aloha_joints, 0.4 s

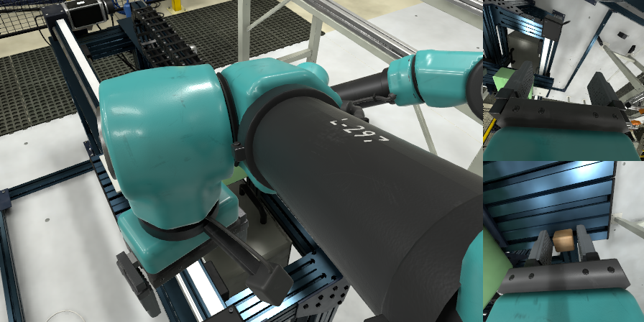R joints -6 64 67 -36 42 38, 843 -189 24, 26 -4 -97, -16 -99 0, 44. L joints -12 15 105 -21 66 22, 535 276 327, 0 0 -100, 0 100 0, 94. Camera 347 358 695, 54 -43 -72, -63 -78 0
[-0.214, 0.257, 1.836, -0.375, 1.153, 0.385, 1.00, -0.109, 1.114, 1.163, -0.629, 0.733, 0.667, 0.47]

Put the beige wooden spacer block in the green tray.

[-0.214, 0.257, 1.836, -0.375, 1.153, 0.385, 1.00, -0.109, 1.114, 1.163, -0.629, 0.733, 0.667, 0.00]
